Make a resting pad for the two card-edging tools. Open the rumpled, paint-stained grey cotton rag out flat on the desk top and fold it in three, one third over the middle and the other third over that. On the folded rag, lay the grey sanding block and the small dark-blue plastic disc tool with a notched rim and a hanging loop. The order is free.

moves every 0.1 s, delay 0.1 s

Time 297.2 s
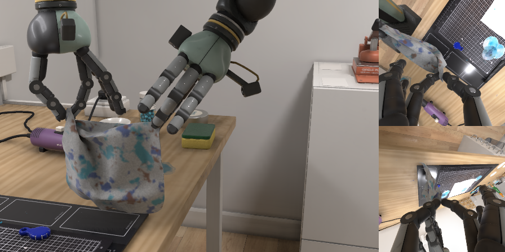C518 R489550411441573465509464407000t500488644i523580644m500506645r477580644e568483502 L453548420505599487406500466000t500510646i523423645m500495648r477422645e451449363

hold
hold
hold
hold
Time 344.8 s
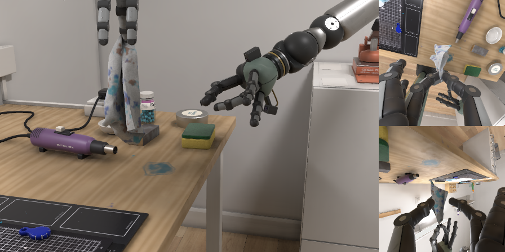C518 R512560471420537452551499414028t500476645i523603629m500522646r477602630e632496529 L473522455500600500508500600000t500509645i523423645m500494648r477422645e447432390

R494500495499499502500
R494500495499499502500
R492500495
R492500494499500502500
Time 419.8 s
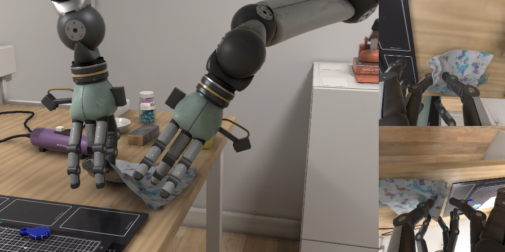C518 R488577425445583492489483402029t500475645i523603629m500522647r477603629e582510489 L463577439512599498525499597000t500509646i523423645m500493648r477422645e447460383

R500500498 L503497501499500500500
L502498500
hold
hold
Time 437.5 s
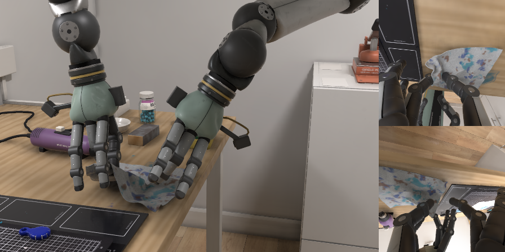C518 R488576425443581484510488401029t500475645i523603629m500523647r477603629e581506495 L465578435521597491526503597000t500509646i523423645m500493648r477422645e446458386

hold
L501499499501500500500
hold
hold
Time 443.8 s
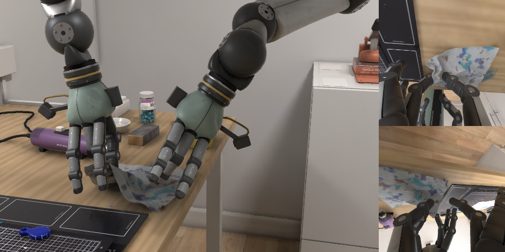C518 R488576425443581484510488401029t500475645i523603629m500523647r477603629e581506495 L465577435523597494526500597000t500509646i523423645m500493648r477422645e446457384

L499497502501500501500
L499497501
L499496501
L499496502500500501500
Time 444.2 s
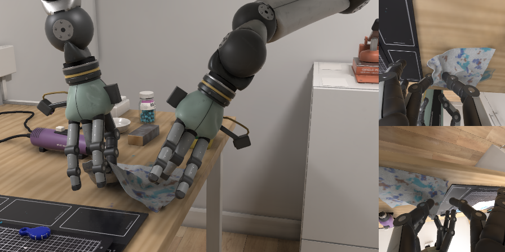C518 R488576425443581484510488401029t500475645i523603629m500523647r477603629e581506495 L464576436522597494526500597000t500509646i523423645m500493648r477422645e446457384

L499496502
L500496501500500501500
L500497501
L500498501
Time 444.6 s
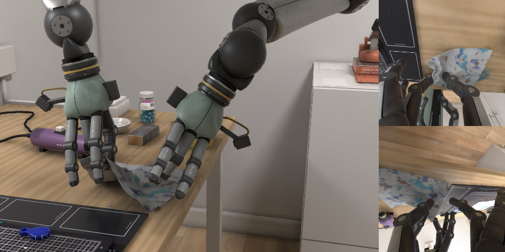C518 R488576425443581484510488401029t500475645i523603629m500523647r477603629e581506495 L463575436521598494526500597000t500509646i523423645m500493648r477422645e446456384

L500498501501500501500
hold
hold
hold
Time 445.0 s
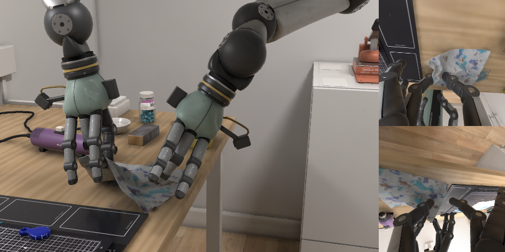C518 R488576425443581484510488401029t500475645i523603629m500523647r477603629e581506495 L463575437520598495526499597000t500509646i523423645m500493648r477422645e446456383

hold
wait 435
L501498500
hold
Re498504501 Le500503500
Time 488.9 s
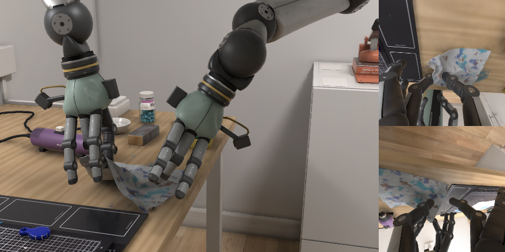C518 R488576425443581484510488401029t500475645i523603629m500523647r477603629e581506495 L463574437520598495526499597000t500509646i523423645m500493648r477422645e446456383

R501498499e498509502 Le500506497
Re498512502 Le500509495
R501498500e498513502 L501497499e501511494
Re498515502 L502498499e501513493
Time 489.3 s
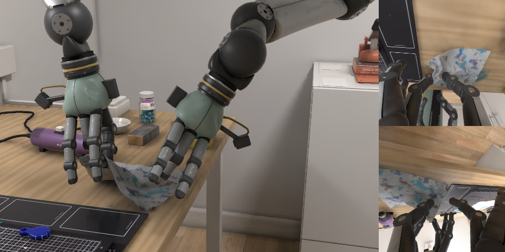C518 R488576425443581484510488401029t500475645i523603629m500523647r477603629e580511496 L463574437520598495525499597000t500509646i523423645m500493648r477422645e446460381

Re498517501 Le501515493
Re497517500 Le501515494
Re497517500 Le501515494
Re496517499 Le501516494
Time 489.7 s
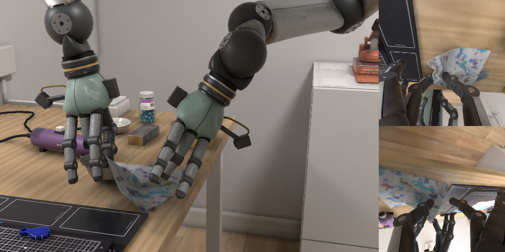C518 R488576425443581484510488401029t500475645i523603629m500523647r477603629e580518497 L463574437520598496526499597000t500509646i523423645m500493648r477422645e447466377

Re496516499 Le501516495
Re496515498 L501499500e501514496
Re496513498 Le501512498
R501500499e497510498 Le500510498
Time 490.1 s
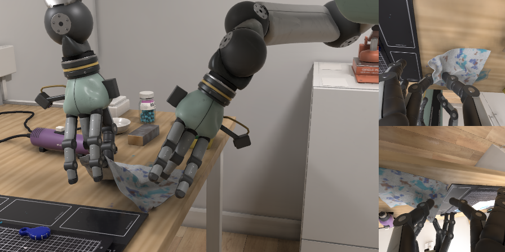C518 R488576425443581484510488401029t500475645i523603629m500523647r477603629e579524497 L463574437520598495525499597000t500509646i523423645m500493648r477422645e448471375

Re497507499 Le500507499
L502500499
R501500500
hold
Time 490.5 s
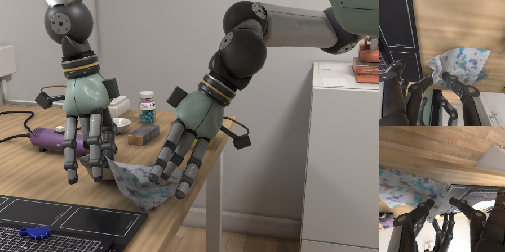C518 R488576425443581484510488401029t500475645i523603629m500523647r477603629e578527496 L463574437520598495525499597000t500509646i523423645m500493648r477422645e448474374

hold
hold
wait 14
Rt500484500m500510500
Rt500480502m500510501
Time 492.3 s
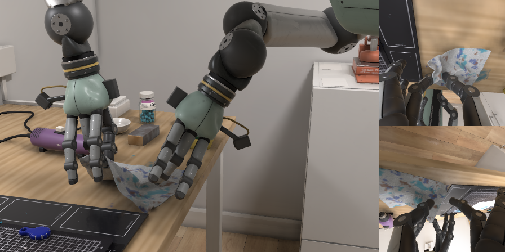C518 R488576425443581484510488401034t500473645i523603629m500525647r477603629e578527496 L463574437520598495526499597000t500509646i523423645m500493648r477422645e448474374

Rm500510500
Rt500482500m500510500
Rt500480498m500509500
Rt500482498 L501499500
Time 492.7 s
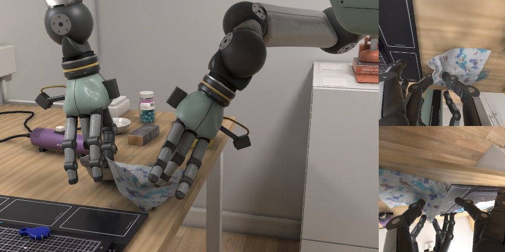C518 R488576425443581484510488401070t500450646i523603629m500537647r477603629e578527496 L463574437520598495526499597000t500509646i523423645m500493648r477422645e448474374

Rt500486498
Rt500490499
Rt500492499
Rt500493499
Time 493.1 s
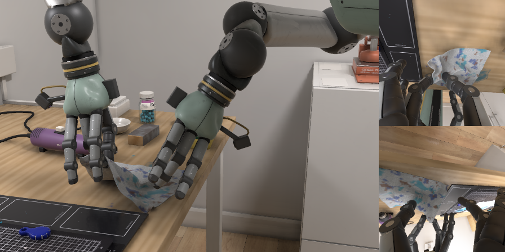C518 R488576425443581484510488401086t500437645i523603629m500540647r477603629e578527496 L463574437520598495526499597000t500509646i523423645m500493648r477422645e448474374

Rt500493499
Rt500493499
Rt500494499
Rt500494499
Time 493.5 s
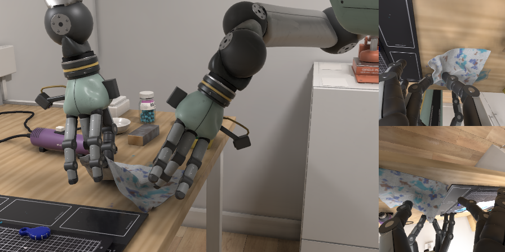C518 R488576425443581484510488401095t500428644i523603629m500540647r477603629e578527496 L463574437520598495526499597000t500509646i523423645m500493648r477422645e448474374

Rt500494498
R501499500t500494498
R500500500500501501500t500494498
R498501500501502502500 L502497499
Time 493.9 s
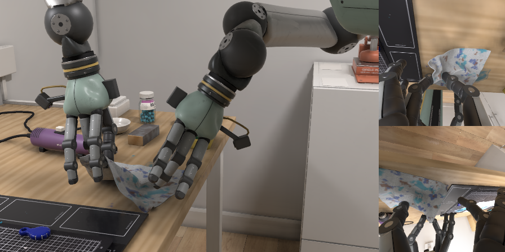C518 R488577425443580484509488401101t500421642i523603629m500540647r477603629e578527496 L463574437520598495526499597000t500509646i523423645m500493648r477422645e448474374

R497501500501503503500t500495498
R497502500501503503500t500495498 L502497499
R497502501501503503500t500495498 L502496499499500500500
R497502500501504504500t500496498 L503496499
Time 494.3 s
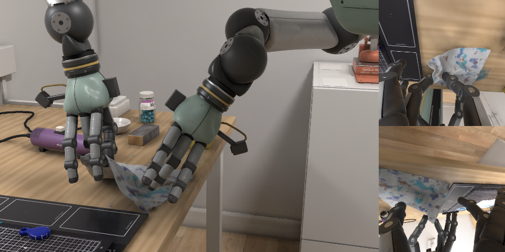C518 R485578426439578488505490401107t500416640i523603629m500540647r477603629e578527496 L463573436520598495525500597000t500509646i523423645m500493648r477422645e448474374

R496503500501504504500t500496498 L503496500
R496503500501504504500t500496498 L502496499
R496502500501504504500t500496498 L502496499
R496503500501504504500t500496498 L503496499
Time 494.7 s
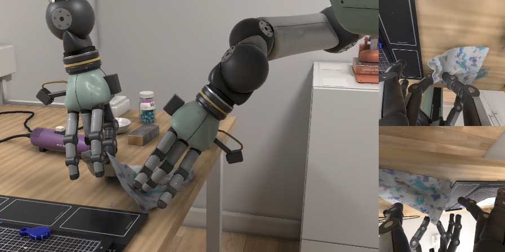C518 R483579426434575494500491400112t500411637i523603629m500540647r477603629e577526496 L464572436520598495525500597000t500509646i523423645m500493648r477422645e448473373

R495503501501504504500t500496497 L503496499
R496502501501504504500t500496497 L502496499
R497502500500503504500 L502496499
R498502500500503503500t500499499
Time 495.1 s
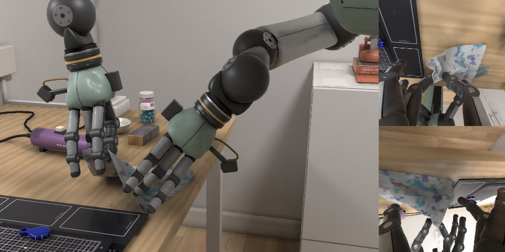C518 R481581426430571498494492400116t500407634i523603629m500540647r477603629e576524496 L464571436520598494525500597000t500509646i523423645m500493648r477422645e448473373

R498501500501502502500 L502497499
R498500500501502502500
R500500500
hold
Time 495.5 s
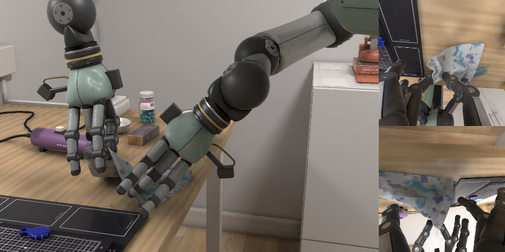C518 R480581427428569501492493401116t500407634i523603629m500540647r477603629e575524496 L464570436520598494525500597000t500509646i523423645m500493648r477422645e448473372

hold
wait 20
R500500500
R498501500
R497502501
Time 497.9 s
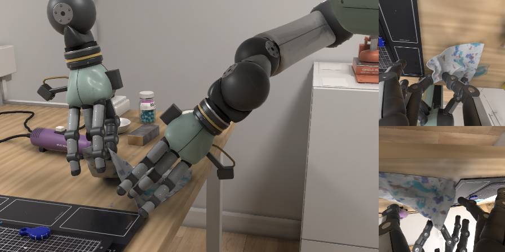C518 R479582427428569501492493401116t500407634i523603629m500540647r477603629e575523496 L465570436520598494525500597000t500509646i523423645m500493648r477422645e448473372

R497503501500499500500
R497503501
R497503501
R496504501
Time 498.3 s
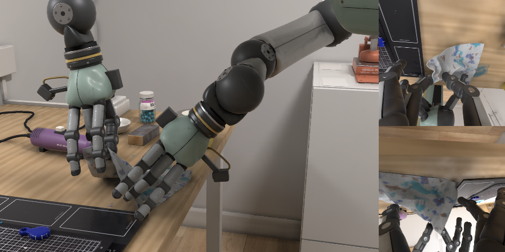C518 R477583427428569500493492401116t500407634i523603629m500540647r477603629e574523495 L465570436520598494525500597000t500509646i523423645m500493648r477422645e448473372

R496504501
R496504501500499501500
R496504501
R497503501
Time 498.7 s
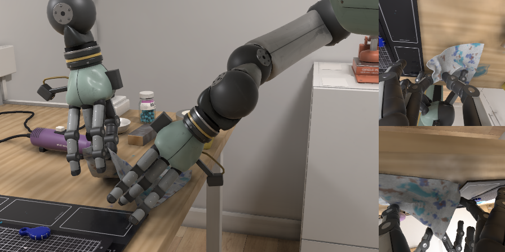C518 R475586428428569500493493400116t500407634i523603629m500540647r477603629e573522494 L465570436520598494525500597000t500509646i523423645m500493648r477422645e448473372

R497502501
R498502501
R499502500
R500501500
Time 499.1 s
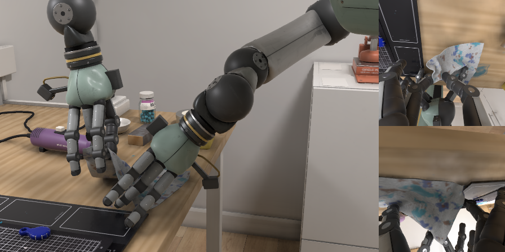C518 R473587428428569499493492401116t500407634i523603629m500540647r477603629e572522494 L465570436520598494525500597000t500509646i523423645m500493648r477422645e448473372

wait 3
Rm500489500
Rm500494502
Rm500494502
Rm500494501
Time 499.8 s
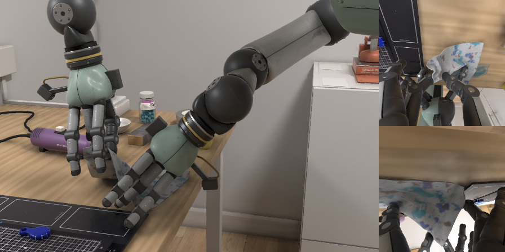C518 R473587428428569499493492401110t500407634i523603629m500534648r477603629e572522494 L465570436520598494525500597000t500509646i523423645m500493648r477422645e448473372

Rm500492500
Rm500491500
Rm500491500
Rm500491499
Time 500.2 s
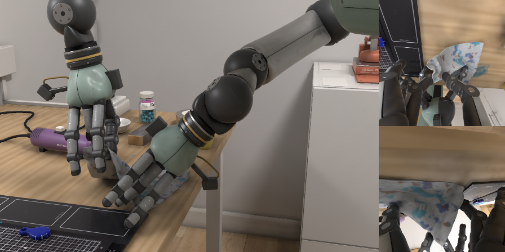C518 R473587428428569500493492401101t500407634i523603629m500526649r477603629e572522494 L465570436520598494525500597000t500509646i523423645m500493648r477422645e448473372

Rm500491499
Rm500491499
Rm500491499
Rt500500501m500492499
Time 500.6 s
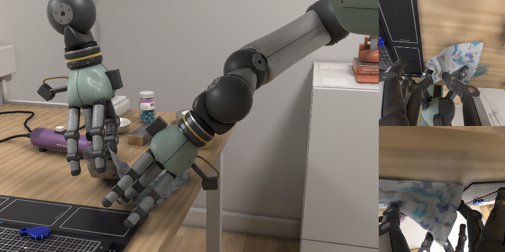C518 R473587428428569500493492401090t500407634i523603629m500515648r477603629e572522494 L465570436520598494525500597000t500509646i523423645m500493648r477422645e448473372

hold
Rt500499499m500497499
Rt500498498
hold
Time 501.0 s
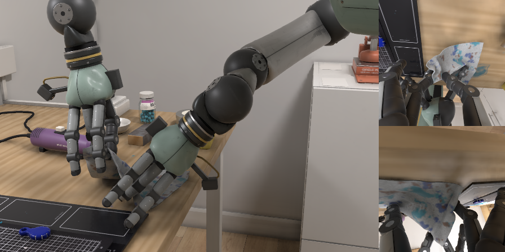C518 R473587428428569500493492401085t500406634i523603629m500509647r477603629e572522494 L465570436520598494525500597000t500509646i523423645m500493648r477422645e448473372

hold
hold
hold
hold
Rt500500501
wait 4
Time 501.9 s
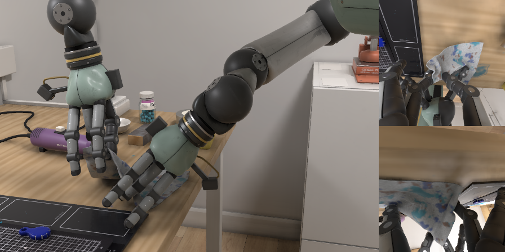C518 R473587428428569499493492401086t500404633i523603629m500508647r477603629e572522494 L465570436520598494525500597000t500509646i523423645m500493648r477422645e448473372

Rt500499499
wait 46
R502498500
R503496500
R504495499
R505495499
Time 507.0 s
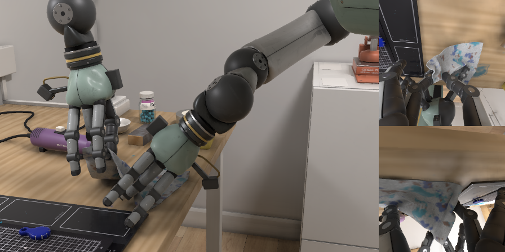C518 R474586428428569500493492400087t500404632i523603629m500508647r477603629e572522494 L465570436520598494525500597000t500509646i523423645m500493648r477422645e448473372

R505495499
R505495499
R505494499
R506494499
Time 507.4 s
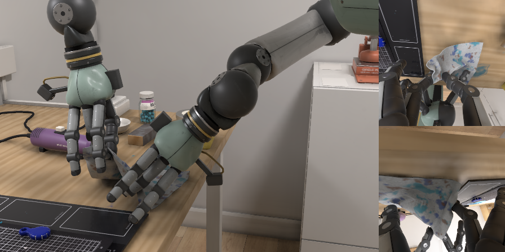C518 R476584428428569499494492400087t500404632i523603629m500508647r477603629e573522495 L465570436520598494525500597000t500509646i523423645m500493648r477422645e448473372

R506495498
R505494498
R505494498
R505495499
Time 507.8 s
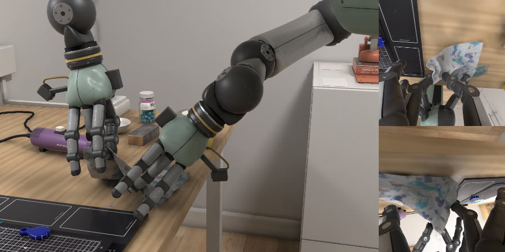C518 R477582427428569499494492400087t500404632i523603629m500508647r477603629e574523496 L465570436520598494525500597000t500509646i523423645m500493648r477422645e448473372

R504496499
R503497500
R502498500
hold
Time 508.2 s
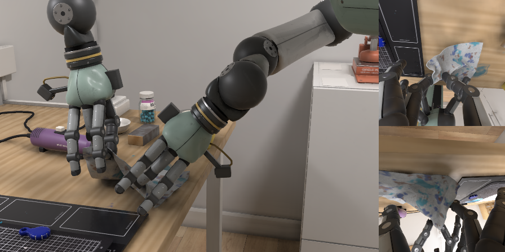C518 R479581427428569499494492401087t500404632i523603629m500508647r477603629e575523497 L465570436520598494525500597000t500509646i523423645m500493648r477422645e448473372

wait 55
Rt500504503
Rt500516510
Rt500521512
Rt500521511
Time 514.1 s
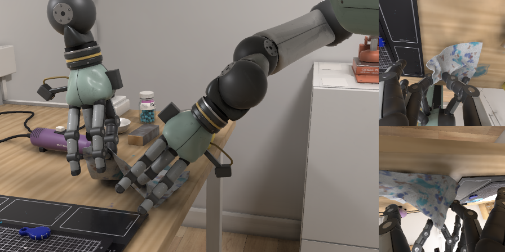C518 R479581427428569499493492401079t500411638i523603629m500508647r477603629e575523497 L465570436520598494525500597000t500509646i523423645m500493648r477422645e448473372

Rt500524509
Rt500525508
Rt500526506
Rt500527503
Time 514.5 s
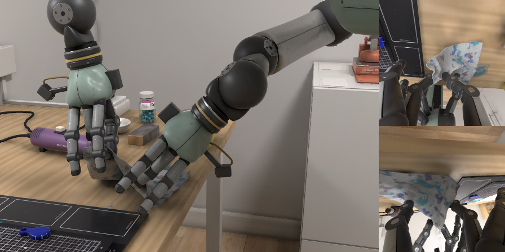C518 R479581427428569499493492401056t500435648i523603629m500508647r477603629e575523497 L465570436520598494525500597000t500509646i523423645m500493648r477422645e448473372

Rt500527501
Rt500527499
Rt500526496
Rt500526494
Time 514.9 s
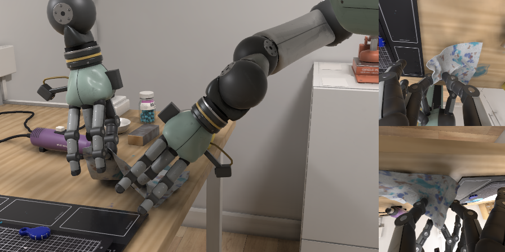C518 R479581427428569499493492401022t500469651i523603629m500508647r477603629e575523497 L465570436520598494525500597000t500509646i523423645m500493648r477422645e448473372

Rt500525492
Rt500523490
Rt500516491
hold
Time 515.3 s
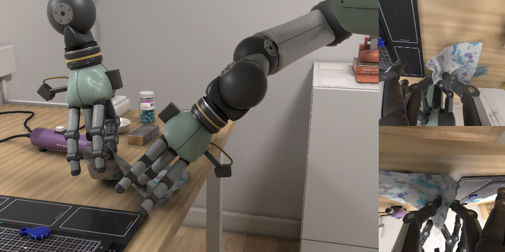C518 R479581427428569500493492401000t500494643i523603629m500511647r477603629e575523497 L465570436520598494525500597000t500509646i523423645m500493648r477422645e448473372

hold
hold
hold
hold
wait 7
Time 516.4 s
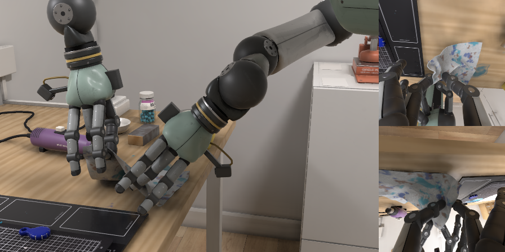C518 R479581427428569500493492401000t500499640i523603629m500513648r477603629e575523497 L465570436520598494525500597000t500509646i523423645m500493648r477422645e448473372

hold
hold
hold
hold
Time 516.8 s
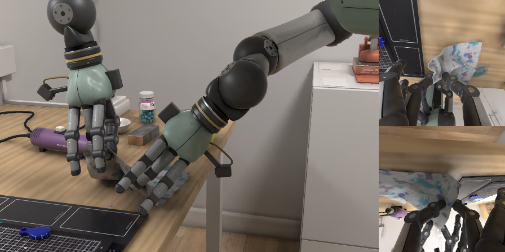C518 R479581427428569499493492401000t500499640i523603629m500513648r477603629e575523497 L465570436520598494525500597000t500508646i523423645m500493648r477422645e448473372

hold
hold
hold
hold
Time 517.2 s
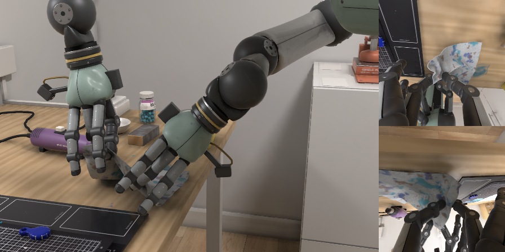C518 R479581427428569500493492401000t500499640i523603629m500513648r477603629e575523497 L465570436520598494525500597000t500508646i523423645m500493648r477422645e448473372

hold
hold
hold
hold
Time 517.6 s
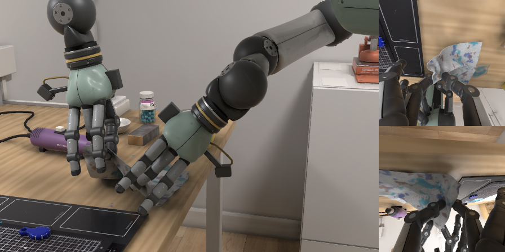C518 R479581427428569500493492401000t500499640i523603629m500513648r477603629e575523497 L465570436520598494525500597000t500508646i523423645m500493648r477422645e448473372

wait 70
R502499499500499500500 L501500499
L501501498
R502500499500499499500 L500502498
L500502497
R502500499501499499500 L500502497
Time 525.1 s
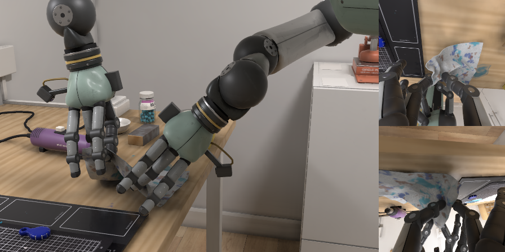C518 R479581427428570498495492400000t500499640i523603629m500513648r477603629e575523496 L464571435520598494525500597000t500508645i523423645m500493648r477422645e448474372

L500502497
R502499498501499500500 L500503497
R502500498500499500500 L500503496
R502500498500498499500 L500504496
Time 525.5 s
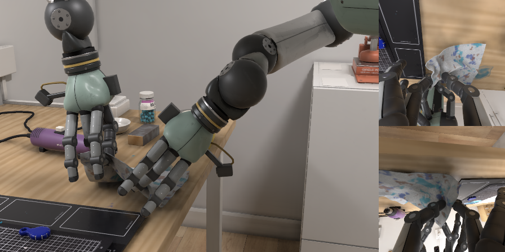C518 R479581426429570498496494400000t500499640i523603629m500513648r477603629e575523496 L464573434520598495526500597000t500508646i523423645m500493648r477422645e449474371

R502500499 L499504495
R502500499501499500500 L499504495
R503500499501499500500 L500504496
R503499498501498499500 L500504496
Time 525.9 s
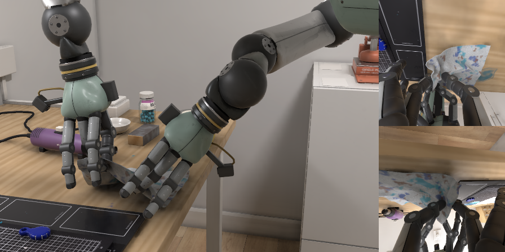C518 R480582426430571497498494400000t500499640i523603629m500513648r477603629e575523496 L463575432520598494525500597000t500508646i523423645m500493648r477422645e449474370

L499504496
R501500498501499499500 L499504496
R502500498501499499500 L500504496
R502500498501499499500 L500503496
